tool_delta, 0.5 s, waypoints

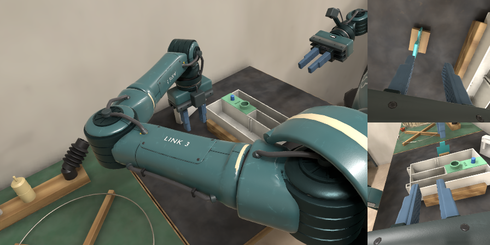R 290 460 773, -82 31 -49, -52 0 86, 25. L -46 517 648, 0 100 0, 83 0 55, 42. Base. Camera 640, -9 62 78, 99 15 0

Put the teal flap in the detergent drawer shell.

R500500500 L500477521499501500500 B500500500
